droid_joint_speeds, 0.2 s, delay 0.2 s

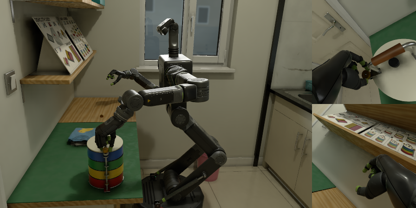R joints -5 29 34 121 100 -55 -48, 421 -319 240, 67 47 -57, 47 33 82, 26, tips 15 18 124, 15 75 125, 7 43 74, -10 40 66, -22 39 59. L joints 71 99 -71 82 95 -50 -2, 384 670 201, 0 0 -100, -96 -27 0, 5, tips 7 -32 125, 26 -60 125, 7 -44 69, -10 -41 63, -21 -41 56. Torso joints 271. Base. Camera 305 1635 700, -11 -94 -31, -99 11 3

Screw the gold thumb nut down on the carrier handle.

[0.00, 0.00, 0.00, 0.00, 0.00, 0.00, 0.00, 0.73, 0.000, 0.000, 0.000, 0.000, 0.000, 0.000, 0.000, 0.000, 0.000, 0.000, 0.000, 0.000, 0.000, 0.000, 0.000, 0.00, 0.00, 0.00, 0.00, 0.00, 0.00, 0.00, 0.95, -0.010, 0.015, -0.001, 0.008, -0.017, 0.000, 0.000, 0.000, 0.000, 0.000, 0.000, 0.000, 0.000, 0.000, 0.000, 0.000, 0.000, 0.000, 0.00]
